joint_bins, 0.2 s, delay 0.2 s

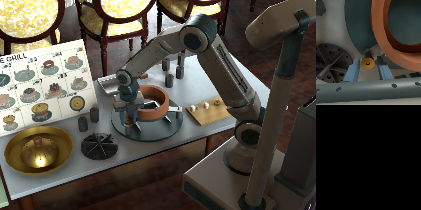R joints -29 29 -9 112 7 39 -136, 498 171 76, 1 0 -100, -47 -88 0, 36. Torso joints 482. Base. Camera -508 1067 1259, 53 -56 -63, -71 -71 3

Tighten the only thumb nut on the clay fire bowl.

128 128 128 128 128 128 128 1 128 128 128 128
